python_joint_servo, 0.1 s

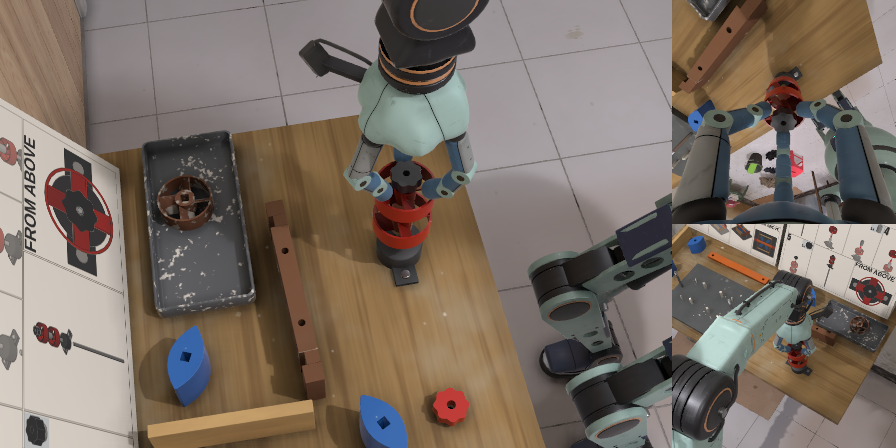R joints -4 8 102 -1 60 164, 432 31 1002, 0 0 -100, -94 -35 0, 34, tips 0 -25 147, 22 12 146, -22 11 146. Torso joints 206. Base. Camera 590 464 1684, -10 -50 -86, -97 22 -1
arm.servo_j([-0.070, 0.139, 1.777, -0.010, 1.051, 2.861])
arm.gripper.move(0.034)
arm.move_thumb(0.000, -0.025, 0.147)
arm.move_index(0.022, 0.012, 0.146)
arm.move_middle(-0.022, 0.011, 0.146)
torso.move(0.206)
base.move(0.000, 0.000, 0.000)

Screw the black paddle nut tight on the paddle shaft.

arm.servo_j([-0.071, 0.139, 1.777, -0.011, 1.051, 2.860])
arm.gripper.move(0.040)
arm.move_thumb(0.000, -0.029, 0.146)
arm.move_index(0.024, 0.014, 0.146)
arm.move_middle(-0.025, 0.014, 0.147)
